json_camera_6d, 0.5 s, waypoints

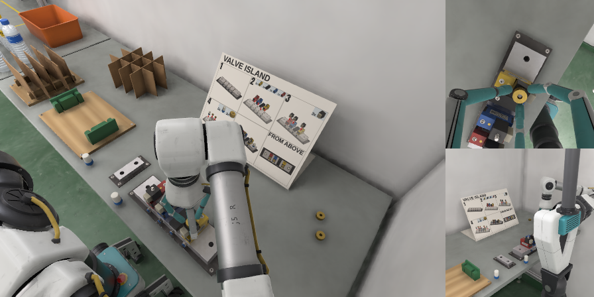R -79 182 622, -3 65 76, -71 52 -48, 30, tips 0 -21 199, 19 11 199, -18 11 199. Base. Camera 696, 2 -66 -75
{"arm": {"position": [-0.079, 0.182, 0.622], "rotation": [0.708, 0.550, -0.443, -0.706, 0.520, -0.481], "gripper": 0.030, "thumb": [0.000, -0.021, 0.199], "index": [0.019, 0.011, 0.199], "middle": [-0.018, 0.011, 0.199]}, "base": [0.000, 0.000, 0.000]}

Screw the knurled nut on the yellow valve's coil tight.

{"arm": {"position": [-0.080, 0.182, 0.622], "rotation": [0.994, 0.103, -0.047, -0.109, 0.750, -0.652], "gripper": 0.030, "thumb": [0.000, -0.021, 0.199], "index": [0.018, 0.010, 0.199], "middle": [-0.018, 0.011, 0.199]}, "base": [0.000, 0.000, 0.000]}
